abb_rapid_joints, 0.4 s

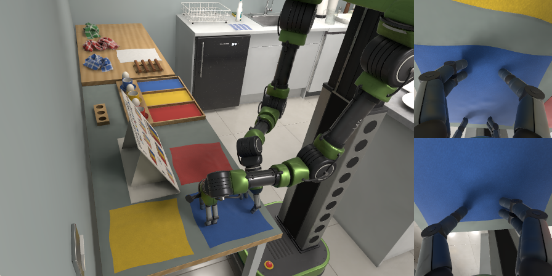R joints -43 3 93 30 -69 130, 374 126 817, 0 0 -100, 0 -100 0, 56, tips 0 -37 146, 12 36 147, -12 36 147. L joints -3 14 80 40 -91 94, 551 126 817, 0 0 -100, 0 -100 0, 55, tips 0 37 146, 12 -35 147, -12 -36 147. Torso joints 671. Base. Camera 868 753 1685, -34 -73 -60, -93 36 8
T_ROB_R: MoveAbsJ [-43.3,3.1,93.2,29.9,-69.2,129.5], vmax, fine, tool0;
T_ROB_R: g_MoveTo 55.8;
T_ROB_R: Set_thumb [0.0,-36.8,145.8];
T_ROB_R: Set_index [11.5,36.3,146.8];
T_ROB_R: Set_middle [-11.5,36.0,146.7];
T_ROB_L: MoveAbsJ [-3.1,13.9,79.6,39.7,-90.6,94.4], vmax, fine, tool0;
T_ROB_L: g_MoveTo 55.2;
T_ROB_L: Set_thumb [0.0,36.7,145.8];
T_ROB_L: Set_index [11.5,-35.4,146.8];
T_ROB_L: Set_middle [-11.5,-35.9,146.7];
Set_torso [671.4];
Set_base [0.0,0.0,0.0];

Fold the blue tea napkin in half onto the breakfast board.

T_ROB_R: MoveAbsJ [-43.0,3.2,92.7,30.2,-69.1,129.0], vmax, fine, tool0;
T_ROB_R: g_MoveTo 49.4;
T_ROB_R: Set_thumb [0.0,-31.5,144.7];
T_ROB_R: Set_index [11.5,32.0,146.1];
T_ROB_R: Set_middle [-11.5,31.8,146.1];
T_ROB_L: MoveAbsJ [-3.1,14.0,79.0,39.8,-90.4,94.1], vmax, fine, tool0;
T_ROB_L: g_MoveTo 49.3;
T_ROB_L: Set_thumb [0.0,31.6,144.7];
T_ROB_L: Set_index [11.5,-32.1,146.1];
T_ROB_L: Set_middle [-11.5,-32.5,146.1];
Set_base [0.0,-0.1,0.0];
